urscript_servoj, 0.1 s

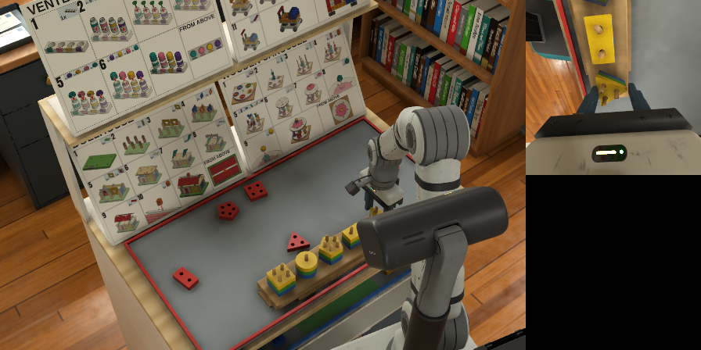R joints 14 18 127 0 35 -116, 448 -98 913, 0 0 -100, 98 21 0, 54. Torso joints 480. Base. Camera -503 559 2299, 63 -24 -74, -38 -92 -3
servoj([0.2455, 0.3118, 2.2243, -0.0042, 0.6045, -2.0202])
rq_move(131)
set_torso([0.480])
set_base([0.000, 0.000, 0.0000])

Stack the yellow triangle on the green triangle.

servoj([0.2454, 0.3095, 2.2240, -0.0043, 0.6071, -2.0202])
rq_move(96)
